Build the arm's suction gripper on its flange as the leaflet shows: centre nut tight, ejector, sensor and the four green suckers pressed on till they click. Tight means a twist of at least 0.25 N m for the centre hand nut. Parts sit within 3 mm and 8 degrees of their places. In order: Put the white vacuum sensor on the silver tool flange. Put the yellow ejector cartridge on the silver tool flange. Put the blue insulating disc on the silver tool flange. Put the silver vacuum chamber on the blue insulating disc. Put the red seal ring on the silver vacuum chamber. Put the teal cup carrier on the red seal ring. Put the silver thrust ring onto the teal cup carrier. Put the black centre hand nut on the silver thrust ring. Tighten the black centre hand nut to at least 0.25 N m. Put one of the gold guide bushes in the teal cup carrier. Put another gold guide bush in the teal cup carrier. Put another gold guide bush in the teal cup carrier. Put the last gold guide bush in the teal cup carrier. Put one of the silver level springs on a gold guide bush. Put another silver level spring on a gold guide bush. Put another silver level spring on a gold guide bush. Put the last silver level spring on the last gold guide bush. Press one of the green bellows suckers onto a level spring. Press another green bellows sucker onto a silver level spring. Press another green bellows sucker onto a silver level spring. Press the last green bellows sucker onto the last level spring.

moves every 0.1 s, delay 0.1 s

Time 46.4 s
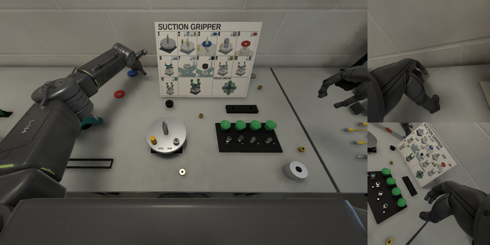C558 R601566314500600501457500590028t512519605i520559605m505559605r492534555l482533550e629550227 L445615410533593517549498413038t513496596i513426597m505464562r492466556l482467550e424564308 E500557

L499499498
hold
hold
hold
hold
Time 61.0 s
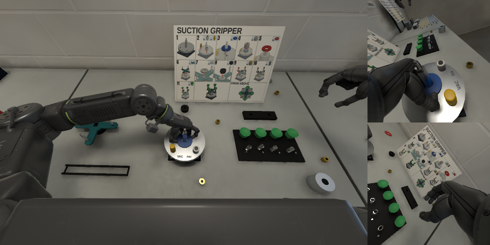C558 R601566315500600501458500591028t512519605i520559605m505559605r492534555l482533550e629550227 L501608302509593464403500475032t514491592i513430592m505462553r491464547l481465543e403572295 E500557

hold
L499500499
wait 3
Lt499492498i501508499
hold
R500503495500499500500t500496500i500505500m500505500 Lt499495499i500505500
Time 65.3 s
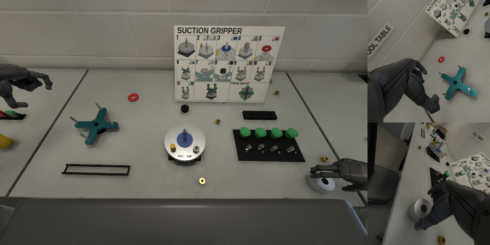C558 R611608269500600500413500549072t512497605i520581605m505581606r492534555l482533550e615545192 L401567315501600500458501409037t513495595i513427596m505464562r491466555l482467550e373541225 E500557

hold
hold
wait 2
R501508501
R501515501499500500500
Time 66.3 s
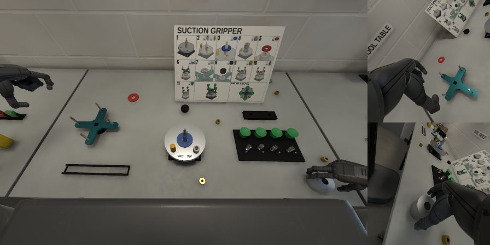C558 R612614269500600499413500549072t512497605i520581605m505581606r492534555l482533550e616546194 L401567315501600500458500409037t513495595i513427596m505464562r491466555l482467550e372541225 E500557

hold
hold
hold
Rt500504500i500494500m500496500
hold
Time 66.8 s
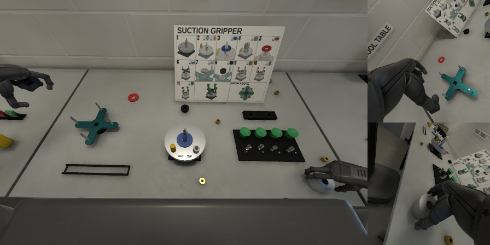C558 R612614269500600500413500549071t512498605i520580605m505581606r492534555l482533550e616546194 L401567315501600500458501409037t513495595i513427596m505464562r491466555l482467550e373541225 E500557

Ri500495500m500496500
Rt500503500i500495500m500495500
Rt500503500i500495500m500495500
Ri500495500m500495500
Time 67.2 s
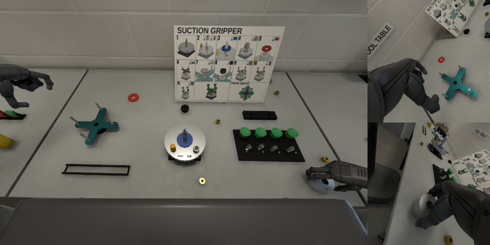C558 R612614269500600499413500549059t512502605i520573605m505575606r492534555l482533550e616546194 L401567315501600500458501409037t513495595i513427596m505464562r491466555l482467550e373541225 E500557

Rt500503500i500495500m500495500
Rt500503500i500495500m500495500
Ri501500500m500495500
Rt500503500i500502500m500495500
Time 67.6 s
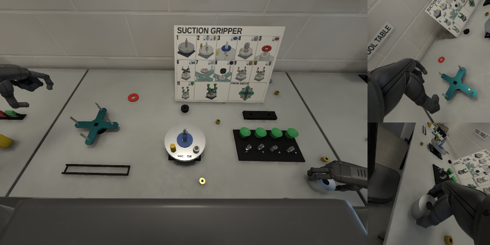C558 R612614269500600499413500549051t513505605i520569605m505569606r492534555l482533550e616546194 L401567315501600500458501409037t513495595i513427596m505464562r491466555l482467550e373541225 E500557

Rt500503500m500499500
Rt500501500i500498500m500499499
Rt500506500i500494500m500496499r500500499l500500499
Rt501512499i500492499m500492498r500500498l501500498
Rt501515499i499493499m500492498
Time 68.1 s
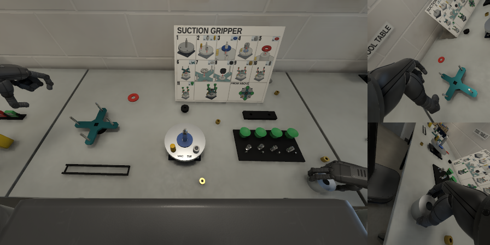C558 R612614269500600499413500549049t513506605i520567605m505568605r492534554l482533549e616546194 L401567315501600500458501409037t513495595i513427596m505464562r491466555l482467550e373541225 E500557

Rt501516498i499492499m500491498r500500498l501501498
R500497500m500491498r500500498l501500498
R500494500r500500498
R497488501t500515499r500500498l500500498
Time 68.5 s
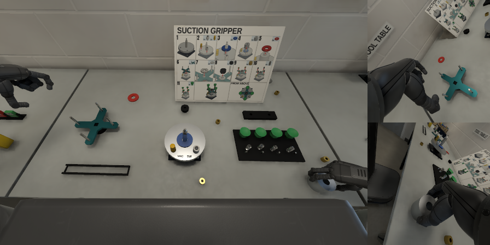C558 R612614269500600499413500549047t513507604i520567605m505567605r492534552l483533547e616545194 L401567315501600500458500409037t513495595i513427596m505464562r491466555l482467550e372541225 E500557

R492480502500499500500
R480475506500498500500r500500498l500500498
R465471510500496500500
R453472515500494500500r500500498l500501498
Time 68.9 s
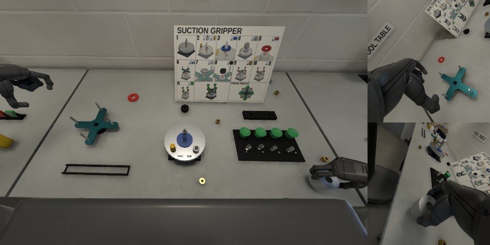C558 R606607271500600499412500548047t513507605i520566605m505567605r492534550l483533545e616543193 L401567316500600500458500409037t513495595i513427596m505464562r491466555l482467550e372541226 E500557

R446474519500492500500
R448477524500492500500
R455478532500492500500r499501499l500501499
R460479538501491501500
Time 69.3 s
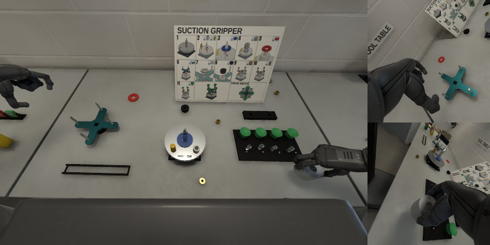C558 R590599278501600499408501540047t513507605i520566605m505567605r492534548l482534543e620542200 L401567316501600500458501409037t513495595i513427596m505464562r491466555l482467550e373541226 E500557

R459479543501491501500
R458481541501492501500
R460484535501493501500r500501499
R463486528501494501500
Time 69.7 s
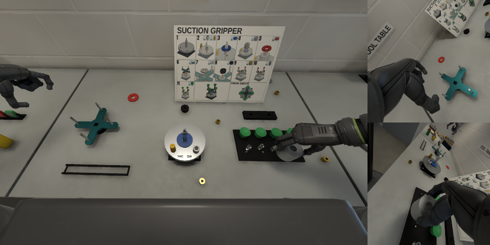C558 R577593291501600499405501531047t513507605i520566605m505567605r491535547l482535543e628543219 L401567315500600500458500409037t513495595i513427596m505464562r491466555l482467550e372541225 E500557

R466488524501495501500
R466489521501495501500 L500499499
R464489519500495501500
R462489517500495500500
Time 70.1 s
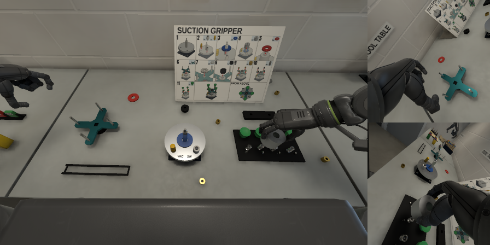C558 R566589299500600499403500525047t513507605i520566605m505567605r491536547l482535543e630545235 L401567316500600500458500409037t513495595i513427596m505464562r491466555l482467550e373541225 E500557

R461489516500496500500
R460488514501496500500
R459488510501496501500
R458489508501495501500e491501547 Le500501500
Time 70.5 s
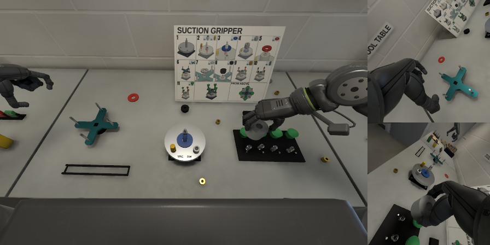C558 R553586304501600499402501521047t513507605i520566605m505567605r491536547l482535543e629548251 L401567316500600500458500409037t513495595i513427596m505464562r491466555l482467550e373541225 E500557

R458489506500495501500
R458489505500495500500
R459489502500496500500t499516499m500492499
R460489499501496500500
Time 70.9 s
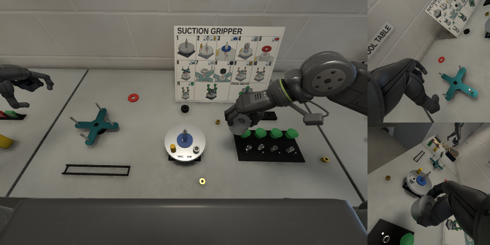C558 R539583306501600499401501515047t513507605i520566605m505567605r491536547l482535543e625548266 L401567315501600500458500409037t513495595i513427596m505464562r491466555l482467550e373542225 E500557

R460489497501496501500
R456488494501495501500e475494543
R447485490500494501500e468489550
R441485487500493501500
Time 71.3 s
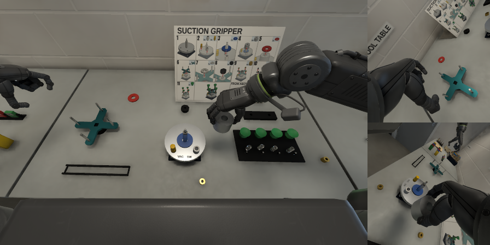C558 R525579304501600500400501510047t512507605i520566605m505567606r491536547l482535543e617546281 L401567315500600500458500409037t513495595i513427596m505464562r491466555l482467550e373542225 E500557

R439488488500493501500
R444494492500493501500
R454501498500495501500
R469506501500496501500
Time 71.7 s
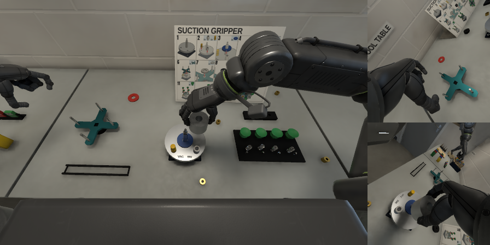C558 R507577302501600499400501502047t512507605i520566605m505567606r491536547l482535543e603543297 L401567315501600500458500409037t513495595i513427596m505464562r491466555l482467550e373542225 E500557

R483507502
R494507501t502515499m500491498
R499505500
hold
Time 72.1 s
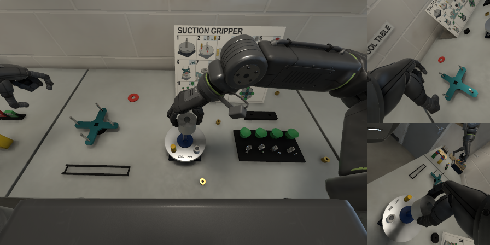C558 R502579302500600499400500500047t512507605i520566605m505567606r491536547l482535543e599544300 L401567315501600500458500409037t513495595i513427596m505464562r491466555l482467550e373542225 E500557

hold
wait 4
R502499498
hold
hold
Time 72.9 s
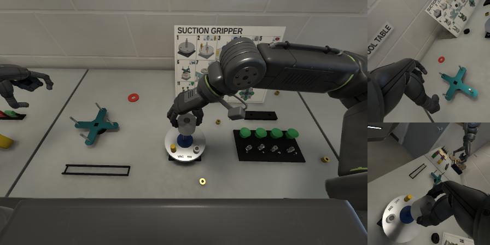C558 R502580302500600499400500500047t513507605i520566605m505567606r491536547l482535543e599545300 L401567315501600500458500409037t513495595i513427596m505464562r491466555l482467550e373542225 E500557

hold
R501499499501500500500
R500499498504500500500
R498499497506500500500
R498501496
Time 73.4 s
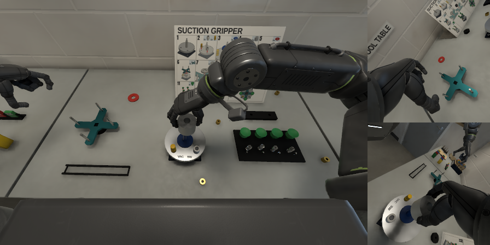C558 R502580302500600502400500500047t513507605i520566605m505567606r491536547l482535543e599544300 L401567315501600500458500409037t513495595i513427596m505464562r491466555l482467550e373542225 E500557

R499504497503500500500
R500506498
R501506499t499516499
R501506499
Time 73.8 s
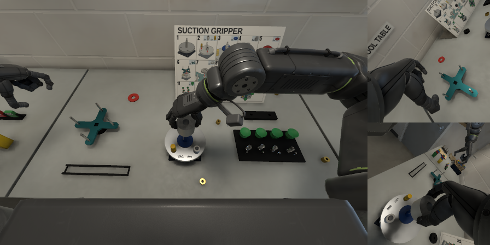C558 R501581302500600505400500500047t513507605i520566605m505567606r491536547l482535543e599545300 L401567315501600500458500409037t513495595i513427596m505464562r491466555l482467550e373542225 E500557

R501506499
R501506499
R501507499e500501500
R501507499
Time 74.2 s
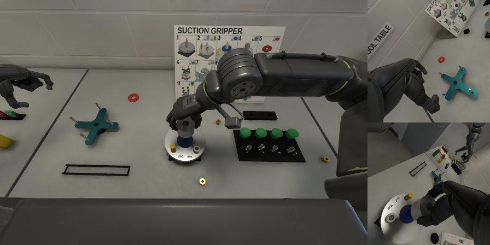C558 R501584302500600505400500500047t512507605i520566605m505567606r491536547l482535543e599546300 L401567315501600500458500409037t513495595i513427596m505464562r491466555l482467550e373542225 E500557

R501507498t501516499
R501506498
R501506499
R501506499
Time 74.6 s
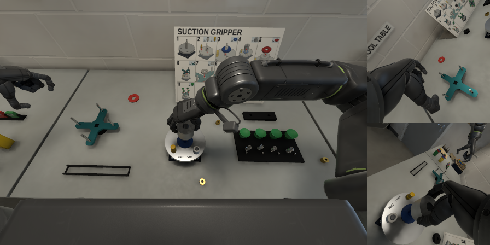C558 R501587302500600505400500500047t512507605i520566605m505567606r491536547l482535543e599548300 L401568315501600500458501409037t513495595i513427596m505464562r491466555l482467550e373542225 E500557

R501507499
R501507499
R501506499
R501506499
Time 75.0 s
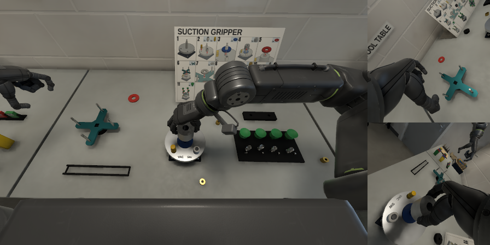C558 R501590302500600505400500500047t512507605i520566605m505567606r491536547l482535543e599549300 L401568315501600500458500409037t513495595i513427596m505464562r491466555l482467550e373542225 E500557

R501506499
R501506499
R501506499
R501507499
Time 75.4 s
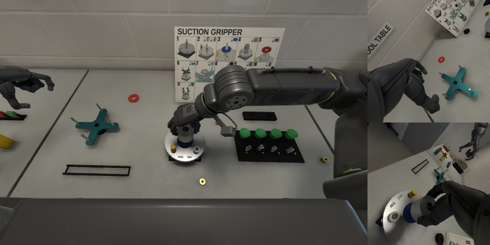C558 R501592302500600505400500500047t512507605i520566605m505567606r491536547l482535543e599551300 L401568315501600500458500409037t513495595i513427596m505464562r491466555l482467550e373542225 E500557

R501507499
R501507499
R501506499
R501506499
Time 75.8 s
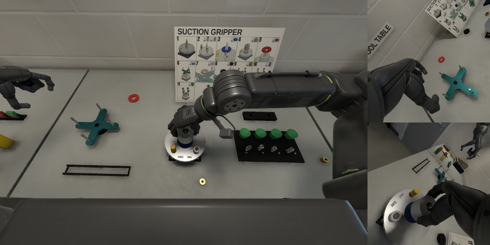C558 R501594302500600505400500500047t512507605i520566605m505567606r491536547l482535543e599552300 L401568315501600500458500409037t513495595i513427596m505464562r491466555l482467550e373542225 E500557

R501506499
R501507499
R501507499t501515498
R501507499
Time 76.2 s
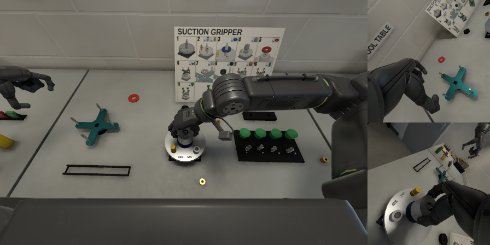C558 R501597302500600505400500500047t512507605i520566605m505567606r491536547l482535543e599554300 L401568315501600500458500409037t513495595i513427596m505464562r491466555l482467550e373542225 E500557

R501506499
R501506499
R501506499
R501506499
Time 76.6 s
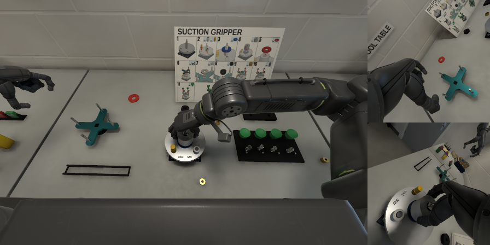C558 R501599302500600505400500500047t513507604i520566605m505567606r491536547l482535543e599555300 L401568315501600500458500409037t513495595i513427596m505464562r491466555l482467550e373542225 E500557

R501505499
R501504499
R501503499
R501502499
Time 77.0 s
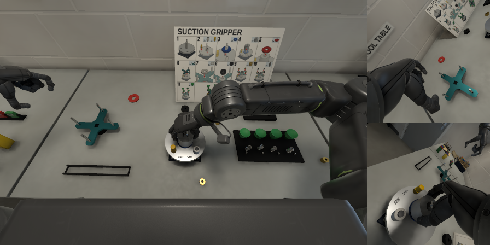C558 R501601302500600505400500500047t513507604i520566605m505567606r491536547l482535543e599556299 L401568315501600500458500409037t513495595i513427596m505464562r491466555l482467550e373542225 E500557

hold
hold
R501501499t500512500i500495500m500493499 L507507508499502499500
R501499499t500504500i500498500m500498500 L515516518499505499500
R501489499t500499500i500501500m500501500 L523526529498509498500
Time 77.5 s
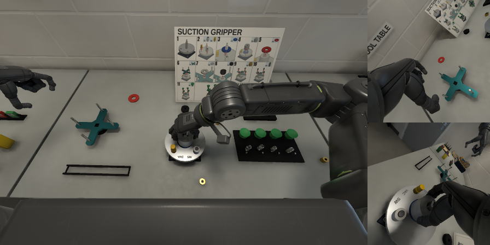C558 R501601302500600505400500500048t513507605i520566605m505567606r491536547l482535543e599556300 L403570318501600499456500410037t513495595i513427596m505464562r491466555l482467550e372542228 E500557

R502475499t500499500i500502500m500501500 L528533537497512497500
R504457500501502500500t500498500i500502500m500502500 L532537541497514497500
R510446501500504500500t500498500i500502500m500502500 L533539542497515497500
R527451507500509501500t500495500i500508500m500507500r500500501l500500501 L534539543497516496500
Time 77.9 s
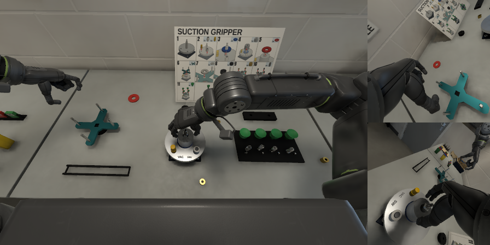C558 R502590302500600505400500502052t513505605i520568605m505569606r491536547l482535543e600550299 L412581330504600495443498418037t513495595i513427596m505464562r491466555l482467550e372546244 E500557

R543463514499514501500t500496500i500508500m500508500r500499503l500499502 L535539543497516496500
R549478516499515501500t500498500r500497504l500498505 L536539544497517496500
R547487515499514500500m500502499r500499505l500499504 L536540544497517496500
R542492513499512500500t500501500 L535541544496517496500
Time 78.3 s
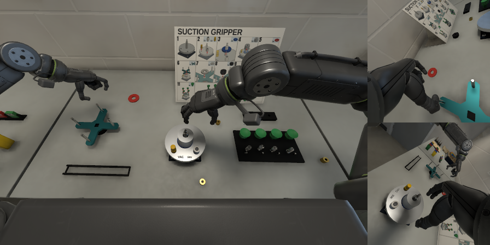C558 R516580307500600505401499517063t513501605i520576605m505577606r492533551l482533547e611546289 L423594344508599489429498430037t513495595i513427596m505464562r491466555l482467550e377554264 E500557

R539494512499512500500r500500503l500500501e525496467 L534540544497516496500e535523562
R538494510500512500500r500500502l500500501 L534540544497515497500
R539494508500512500500r500500502 L532538542498514497500
R540494506500512500500r500500502l501500501 L527534534498511498500
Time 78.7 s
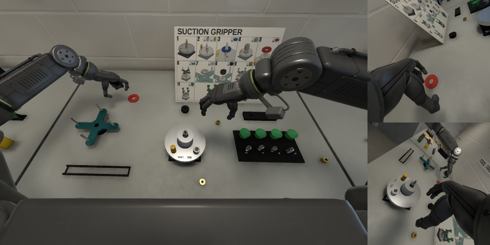C558 R528578311500600504405499530062t513502605i520576605m505576605r492534554l481533548e620545277 L433607359510598483418499443037t513495595i513427596m505464562r491466555l482467550e389562283 E500557

R542494506499513500500l501500501 L521529525499508498500
R551493504499516500500 L513519514500505499500
R561491501499520500500l500500501 L506510506
R567490497499523500500
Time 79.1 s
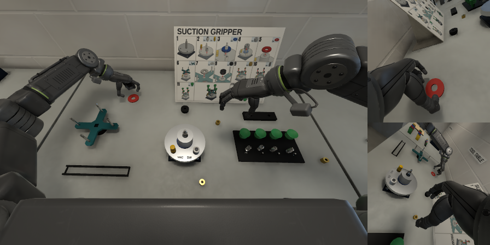C558 R544576313500600503411499546062t513502605i520576605m505576605r492534556l482533549e626545262 L438615365511598481414499450037t513495595i513427596m505464562r491466555l482467550e397566291 E500557

R568489494499524500500
R568490494499525500500
R567490497499525500500
R568490501499525500500
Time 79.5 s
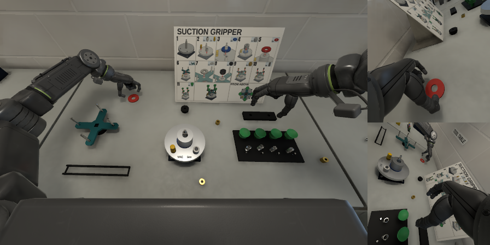C558 R566573312500600502427498568062t513502605i520576605m505576605r492534556l482533550e630545240 L438615365510598481413500450037t513495595i513427596m505464562r491466555l482467550e397566292 E500557

R570489504499524500500e500503463 L499500500
R571489506499522499500 L499502500
R569489507499521499500 L500504500
R561491507499517499500 L500505499
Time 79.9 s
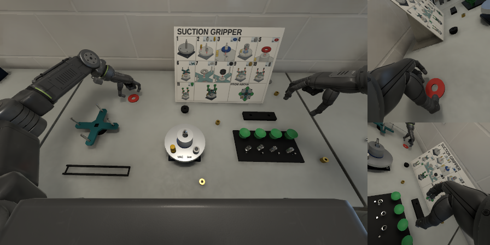C558 R588570314500600501447499585062t513502605i520576605m505576605r492534556l482533550e630546229 L438616366510598481413500450037t513495595i513427596m505464562r491466555l482467550e398566292 E500557

R549493506499514500500
R531495504 L499502499
hold
hold
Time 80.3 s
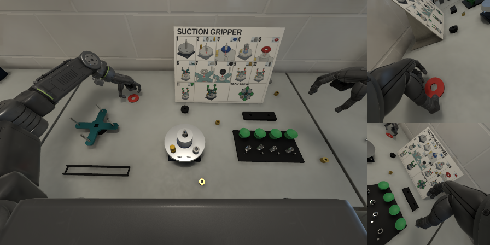C558 R601568316499600500457500590062t513502605i520576605m505576605r492534556l482533550e629546226 L438617366510598481413499450037t513495595i513427596m505464562r491466555l482467550e398567292 E500557

hold
hold
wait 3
R498499499 L499499498
hold
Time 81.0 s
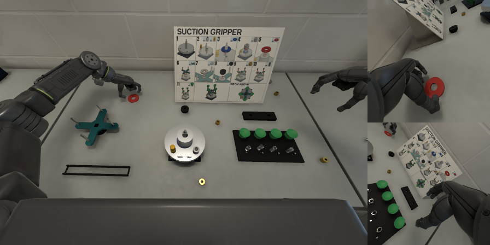C558 R601568316500600500457500590062t513502605i520576605m505576605r492534556l482533550e630546226 L438617366510598481413499450037t513495595i513427596m505464562r491466555l482467550e398567292 E500557

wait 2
R499500499
hold
L500499499
L500503499
L500510498500500501500
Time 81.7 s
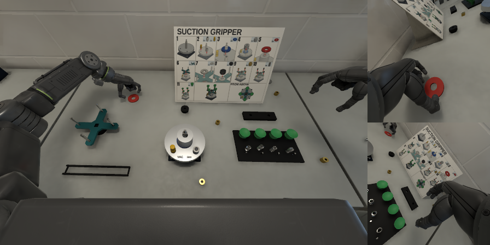C558 R601568316500600500457500590062t513502605i520576605m505576605r492534556l482533550e630546226 L438617366510598481413499450037t513495595i513427596m505464562r491466555l482467550e398567292 E500557

L500515498
L500516499
L500513499
hold
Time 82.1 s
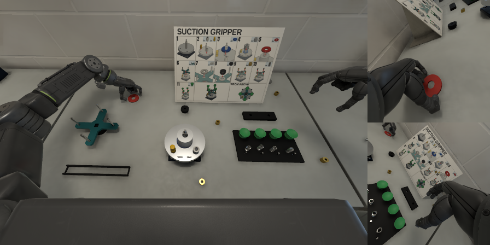C558 R601568316500600500457500590062t513502605i520576605m505576605r492534556l482533550e630546226 L438622365509598481413499450037t513495595i513427596m505464562r491466555l482467550e399569292 E500557

hold
hold
hold
Lt500497498i500503497
L500502499t500495496i500505496
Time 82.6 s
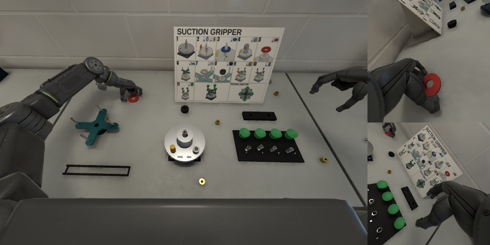C558 R601568316500600500457500590062t513502605i520576605m505576605r492534556l482533550e629546227 L438623365509598481413498450036t513495595i513428595m505464562r491466555l482467550e399569293 E500557

L500503499t500495496
L500502499t500496497i500504498
Lt500499500i500500501
Lt500497500i501503500m500500499r500500499l500500499
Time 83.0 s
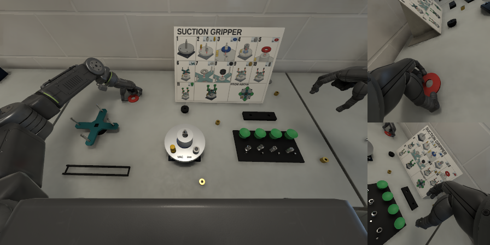C558 R601568316500600500457500590062t513502605i520576605m505576605r492534556l482533550e630546227 L438623365509598481413499450030t513490591i513431592m505464562r491466555l482467550e399570293 E500557

L500498499t500496501i501504500m500500498r500500498l501500498
L500495499t500496500m500500497
L500491499t500495499i500505498m500500497r500500498l501500498
L500487498r500500498
L503481495501501500500t500494498i500505498m500500498r500500498l500500498
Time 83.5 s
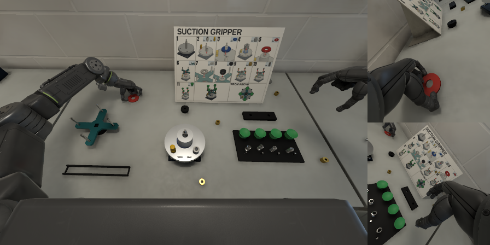C558 R601568316500600500457500590062t513502605i520576605m505576605r492534556l482533550e630546226 L438622365509598481413499450030t513490592i513432592m505464559r491466553l482467548e398569292 E500557

L508476490501502500500t500494499i501506499m500500497r500500498
L518472480500505500500t500494499i501508499r500500498l500500498e488487493
L528469470500507500500
L537469462500509500500m500500498r500500498l501499498
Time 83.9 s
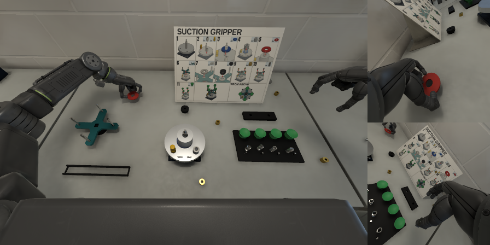C558 R601568316500600500457500590062t513502605i520576605m505576605r492534556l482533550e630546226 L442614362508598482412499453029t513489591i513431592m505464556r492466551l482467546e395565290 E500557

L542471457499510499500
L544472454499511499500
L544473453499511499500t499493499i501508498m500499499r500499498l500499499
L545473453499512499500
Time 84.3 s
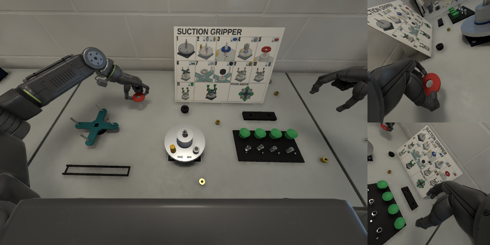C558 R601568316500600500457500590062t513502605i520576605m505576605r492534556l482533550e630546227 L455605349506598481407499462029t513490591i513431592m505464554r492466549l483466544e391562287 E500557

L545473453499512499500e501492503
L545473453500512499500e504490507
L545473453500512499500
L545474453499512499500
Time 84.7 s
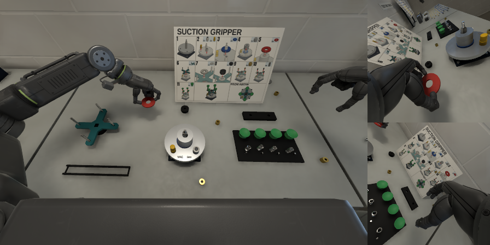C558 R601568316500600500457500590062t513502605i520576605m505576605r492534556l482533550e630546227 L470596334504598481403499475030t513490592i513431592m505463553r492465548l482466543e392559288 E500557

L545474453499512499500
L545475453499512499500
L545477452499512499500
L545482452499511499500
